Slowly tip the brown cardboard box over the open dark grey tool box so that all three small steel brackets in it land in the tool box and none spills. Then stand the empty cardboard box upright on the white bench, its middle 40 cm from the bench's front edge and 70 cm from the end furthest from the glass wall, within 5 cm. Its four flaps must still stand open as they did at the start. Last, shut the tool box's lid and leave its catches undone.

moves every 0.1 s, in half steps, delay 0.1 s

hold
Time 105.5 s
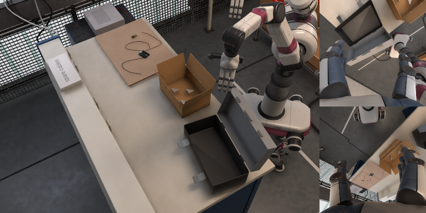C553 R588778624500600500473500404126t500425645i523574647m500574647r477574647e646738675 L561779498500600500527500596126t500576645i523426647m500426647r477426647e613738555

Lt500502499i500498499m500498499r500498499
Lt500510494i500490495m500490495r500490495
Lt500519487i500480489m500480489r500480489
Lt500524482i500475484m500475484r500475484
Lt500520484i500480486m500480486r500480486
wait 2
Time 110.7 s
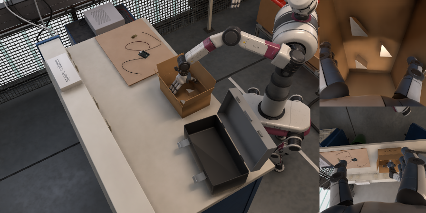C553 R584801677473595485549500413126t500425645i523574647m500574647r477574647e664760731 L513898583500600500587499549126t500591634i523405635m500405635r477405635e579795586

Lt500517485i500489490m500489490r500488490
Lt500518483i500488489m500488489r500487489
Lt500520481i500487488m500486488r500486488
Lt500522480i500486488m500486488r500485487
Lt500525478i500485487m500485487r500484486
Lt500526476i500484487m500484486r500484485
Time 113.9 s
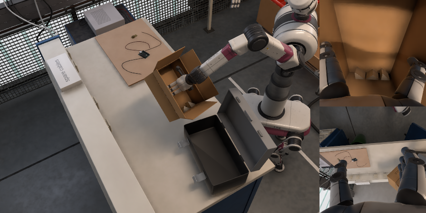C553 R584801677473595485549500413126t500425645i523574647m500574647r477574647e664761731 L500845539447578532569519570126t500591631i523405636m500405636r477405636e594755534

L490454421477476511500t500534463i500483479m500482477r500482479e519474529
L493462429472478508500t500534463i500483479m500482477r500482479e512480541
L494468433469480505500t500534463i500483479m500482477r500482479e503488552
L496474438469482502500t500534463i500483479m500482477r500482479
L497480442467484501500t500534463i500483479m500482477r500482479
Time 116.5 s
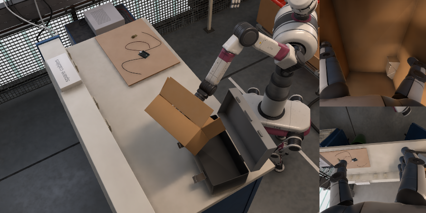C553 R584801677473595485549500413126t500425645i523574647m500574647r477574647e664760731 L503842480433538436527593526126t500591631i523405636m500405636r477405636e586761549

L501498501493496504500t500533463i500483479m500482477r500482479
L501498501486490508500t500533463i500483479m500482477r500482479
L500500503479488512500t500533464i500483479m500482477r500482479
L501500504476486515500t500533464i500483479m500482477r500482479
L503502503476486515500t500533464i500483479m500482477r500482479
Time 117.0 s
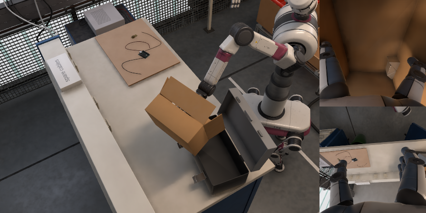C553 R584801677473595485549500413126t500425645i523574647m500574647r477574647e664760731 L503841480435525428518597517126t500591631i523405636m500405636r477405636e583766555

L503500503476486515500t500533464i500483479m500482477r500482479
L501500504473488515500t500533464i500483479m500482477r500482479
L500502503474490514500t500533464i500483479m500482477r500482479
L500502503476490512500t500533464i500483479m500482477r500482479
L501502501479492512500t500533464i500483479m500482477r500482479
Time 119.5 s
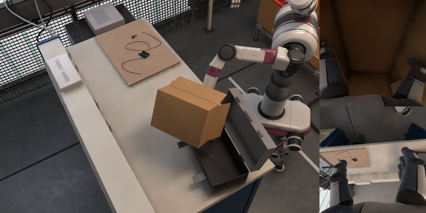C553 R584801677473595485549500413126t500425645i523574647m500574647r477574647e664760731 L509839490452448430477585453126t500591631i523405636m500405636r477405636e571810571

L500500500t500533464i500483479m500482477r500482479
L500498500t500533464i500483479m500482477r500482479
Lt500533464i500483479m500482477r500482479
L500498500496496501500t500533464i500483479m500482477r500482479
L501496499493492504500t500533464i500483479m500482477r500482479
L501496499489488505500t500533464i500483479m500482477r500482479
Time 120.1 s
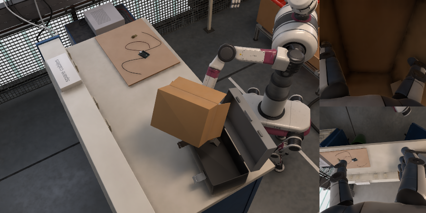C553 R584801677473595485549500413126t500425645i523574647m500574647r477574647e664760731 L509839490454445430477583450126t500591631i523405636m500405636r477405636e571811571

L501494499486484508500t500533464i500483479m500482477r500482479
L501492501483484508500t500533464i500483479m500482477r500482479
L501490504483486508500t500533464i500483479m500482477r500482479
L500486506481486507500t500533464i500483479m500482477r500482479
L500482506480486508500t500533464i500483479m500482477r500482479
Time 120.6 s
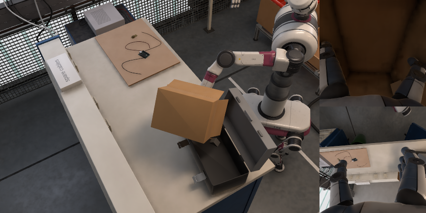C553 R584801677473595485549500413126t500425645i523574647m500574647r477574647e664760731 L510837490467433433479574436126t500591631i523405636m500405636r477405636e571818567

L498474510480488508500t500533464i500483479m500482477r500482479
L498466513479490507500t500533464i500483479m500482477r500482479
L500452514479492507500t500533464i500483479m500482477r500482479
L500442514480494505500t500533464i500483479m500482477r500482479
L497438514482496504500t500533464i500483479m500482477r500482479
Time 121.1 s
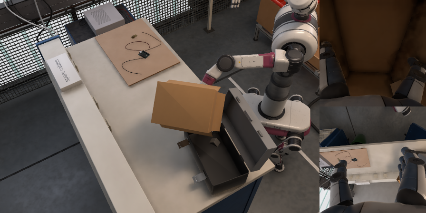C553 R584801677473595485549500413126t500425645i523574647m500574647r477574647e664760731 L510827494479420445482559421126t500591631i523405636m500405636r477405636e570823563

L497436514482496504500t500533464i500483479m500482477r500482479
L500436514484498504500t500533464i500483479m500482477r500482479
L500434511487500504500t500533464i500483479m500482477r500482479
L500434511489500503500t500533464i500483479m500482477r500482479
L501436510490498501500t500533464i500483479m500482477r500482479e500472511
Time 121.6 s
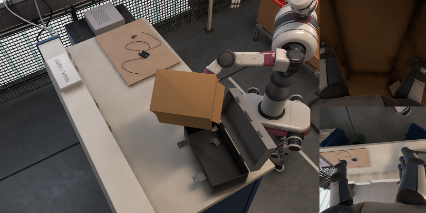C553 R584801677473595485549500413126t500425645i523574647m500574647r477574647e664760731 L509810497483412456482547414126t500591631i523405636m500405636r477405636e570816564

L501450507493500501500t500533464i500483479m500482477r500482479e503480514
L501468504496500501500t500533464i500483479m500482477r500482479
L500484503t500533464i500483479m500482477r500482479
L500494500499500501500t500533464i500483479m500482477r500482479
Lt500533464i500483479m500482477r500482479
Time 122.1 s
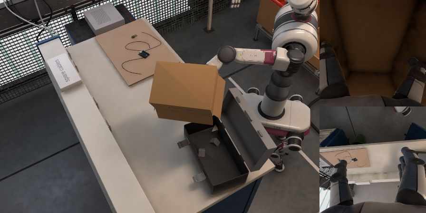C553 R584801677473595485549500413126t500425645i523574647m500574647r477574647e664760731 L509800499484410460482543411126t500591631i523405636m500405636r477405636e570811567

Lt500533463i500483479m500482477r500482479
L500500500t500533464i500483479m500482477r500482479
L500500500501502499500t500533464i500483479m500482477r500482479
L493504498509506497500t500533464i500483479m500482477r500482479
L485510495516510496500t500533464i500483479m500482477r500482479
L476516492526518492500t500533464i500483479m500482477r500482479
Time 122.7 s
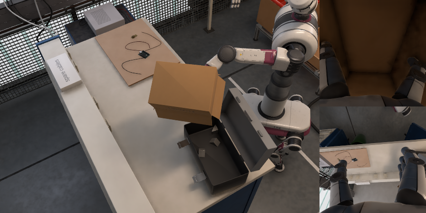C553 R584801677473595485549500413126t500425645i523574647m500574647r477574647e664760731 L508801498482411457480546414126t500591631i523405636m500405636r477405636e570811567

L469522494536526488500t500533464i500483479m500482477r500482479
L467526501540528487500t500533464i500483479m500482477r500482479
L469526508541528485500t500533464i500483479m500482477r500482479
L469526514541528482500t500533464i500483479m500482477r500482479
L470526518540528481500t500533464i500483479m500482477r500482479
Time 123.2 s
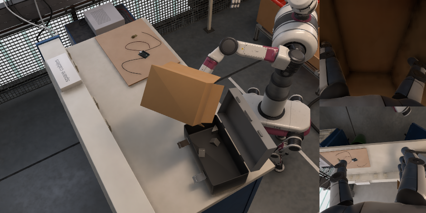C553 R584801677473595485549500413126t500425645i523574647m500574647r477574647e664760731 L500808498461433437469574440126t500591631i523405636m500405636r477405636e572801573

L473528523539528480500t500533464i500483479m500482477r500482479
L474532528537528478500t500533464i500483479m500482477r500482479
L475532532539526477500t500533464i500483479m500482477r500482479
L477534536537526475500t500533464i500483479m500482477r500482479
L478534541536526474500t500533464i500483479m500482477r500482479
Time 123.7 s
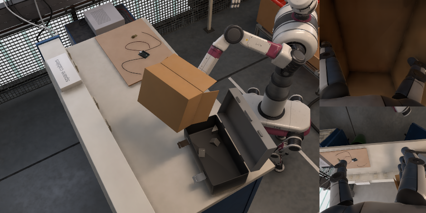C553 R584801677473595485549500413126t500425645i523574647m500574647r477574647e664760731 L492818505434467433475594479126t500591631i523405636m500405636r477405636e578786579

L481538543535524472500t500533464i500483479m500482477r500482479
L483540546536524471500t500533464i500483479m500482477r500482479
L485544548535524470500t500533464i500483479m500482477r500482479
L486546552535522467500t500533464i500483479m500482477r500482479
L488548556533520465500t500533464i500483479m500482477r500482479
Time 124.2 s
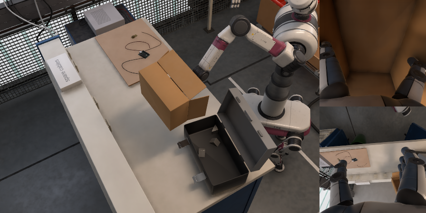C553 R584801677473595485549500413126t500425645i523574647m500574647r477574647e664760731 L487830517417507445500599514126t500591631i523405636m500405636r477405636e584771577

L492550558532520464500t500533464i500483479m500482477r500482479
L495554561532518464500t500533464i500483479m500482477r500482479
L497558561532514461500t500533464i500483479m500482477r500482479
L500562564531512460500t500533464i500483479m500482477r500482479
L504568565529510458500t500533464i500483479m500482477r500482479
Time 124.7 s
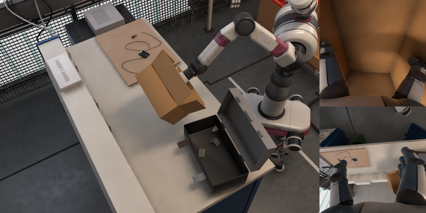C553 R584801677473595485549500413126t500425645i523574647m500574647r477574647e664760731 L485846534420549466535585540126t500591631i523405636m500405636r477405636e587763570

L507570562528504457500t500533464i500483479m500482477r500482479
L510572560526500455500t500533464i500483479m500482477r500482479
L514574558524496455500t500533464i500483479m500482477r500482479
L517574553522492454500t500533464i500483479m500482477r500482479
L517572544521488455500t500533464i500483479m500482477r500482479
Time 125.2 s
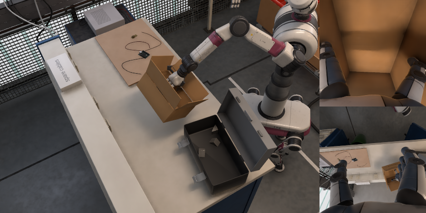C553 R584801677473595485549500413126t500425645i523574647m500574647r477574647e664760731 L488866551447583483563552557126t500591631i523405636m500405636r477405636e584773578

L518568539519484457500t500533464i500483479m500482477r500482479
L518566533519482457500t500533463i500483479m500482477r500482479
L516562526519478457500t500533463i500483479m500482477r500482479
L517558517516478459500t500533464i500483479m500482477r500482479
L515554513512482469500t500533464i500483479m500482477r500482479
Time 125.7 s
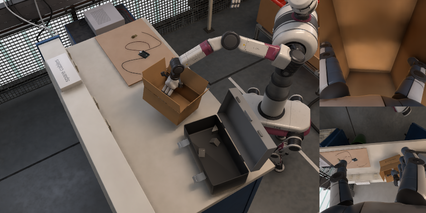C553 R584801677473595485549500413126t500425645i523574647m500574647r477574647e664760731 L493884560487599495565513575126t500591631i523405636m500405636r477405636e575794576

L514552512509488480500t500533464i500483479m500482477r500482479
L511544509t500533463i500483479m500482477r500482479
L508534506503500497500t500533463i500483479m500482477r500482479
L504526504t500533464i500483479m500482477r500482479
L501520501t500520486i500492488m500491488r500491488
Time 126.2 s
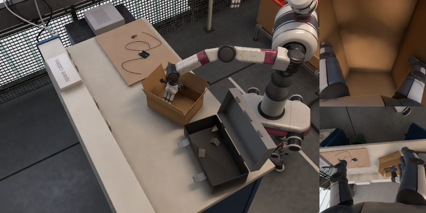C553 R584801677473595485549500413126t500425645i523574647m500574647r477574647e664760731 L497896562500600500560500580126t500591631i523405636m500405636r477405636e571810569

L500510497t500502503i500504499m500504499r500504499
Lt500497505i500505500m500505500r500505500
L499506499t500493505i500505500m500504500r500504500
Lt500489507i500506503m500506503r500505503
Lt500493505m500505504r500505504
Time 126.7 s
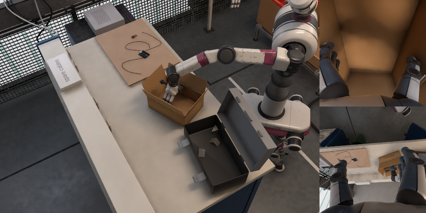C553 R584802677473595485549500413126t500425645i523574647m500574647r477574647e664760731 L496898562500600500560500580126t500589637i523411637m500411637r477411637e571812568

Lt500494503i500504503m500505504r500506504
Li500504503m500505503r500507504
Lt500498501i500504503m500506503
Li500504503
Lt500497502i500502501r500502501
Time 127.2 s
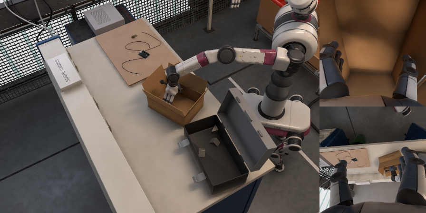C553 R584801677473595485549500413126t500425645i523574647m500574647r477574647e664760731 L496898562500600500560500580126t500582641i523417641m500418642r477419642e571812568

L501500499501500501500t500500501i500502501m500501501
L507504493501500510500t500495503i500504502m500502501r500503502
L516506488502502520500t500501500i500501501m500500501r500500501
L526506481502502528500t500501499
L532508475502502534500
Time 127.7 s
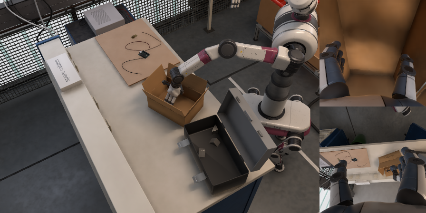C553 R584801677473595485549500413126t500425645i523574647m500574647r477574647e664760731 L498899560490599502560505579126t500580643i523420643m500420643r477420644e572804572

L535512472504504535500
L535514470504504535500t500503498i500498498m500498498r500498498
L529512475502502528500t500511492i500489492m500489492r500490492
L522506485500502520500t500519485i500480487m500480487r500480487
Lt500519485i500480487m500480487r500480487
